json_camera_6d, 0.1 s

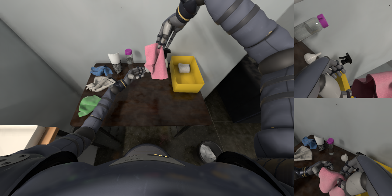R 58 -244 457, -38 69 62, -11 -69 71, 4, tips 17 40 122, 21 59 125, 5 58 124, -12 56 122, -27 57 109. L -27 -168 643, 97 -10 -22, -4 84 -54, 44, tips 15 -17 124, 21 -76 125, 4 -76 126, -13 -77 121, -28 -79 109. Base. Head 0 57. Camera 1300, 0 -54 -84
{"right": {"position": [0.058, -0.244, 0.457], "rotation": [-0.919, -0.205, -0.337, -0.107, -0.694, 0.712], "gripper": 0.004, "thumb": [0.017, 0.040, 0.122], "index": [0.021, 0.059, 0.125], "middle": [0.005, 0.058, 0.124], "ring": [-0.012, 0.056, 0.122], "little": [-0.027, 0.057, 0.109]}, "left": {"position": [-0.027, -0.168, 0.643], "rotation": [-0.238, -0.532, -0.812, -0.040, 0.841, -0.540], "gripper": 0.044, "thumb": [0.015, -0.017, 0.124], "index": [0.021, -0.076, 0.125], "middle": [0.004, -0.076, 0.126], "ring": [-0.013, -0.077, 0.121], "little": [-0.028, -0.079, 0.109]}, "base": [0.000, 0.000, 0.000], "head": [0.002, 1.001]}

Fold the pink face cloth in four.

{"right": {"position": [0.055, -0.248, 0.453], "rotation": [-0.906, -0.084, -0.415, -0.257, -0.670, 0.697], "gripper": 0.000, "thumb": [0.017, 0.048, 0.119], "index": [0.020, 0.055, 0.123], "middle": [0.004, 0.057, 0.123], "ring": [-0.012, 0.057, 0.122], "little": [-0.027, 0.057, 0.109]}, "left": {"position": [-0.025, -0.170, 0.647], "rotation": [-0.264, -0.529, -0.807, -0.040, 0.841, -0.539], "gripper": 0.044, "thumb": [0.015, -0.018, 0.124], "index": [0.021, -0.077, 0.125], "middle": [0.004, -0.076, 0.126], "ring": [-0.013, -0.077, 0.121], "little": [-0.027, -0.079, 0.109]}, "base": [0.000, 0.000, 0.000], "head": [0.001, 1.001]}
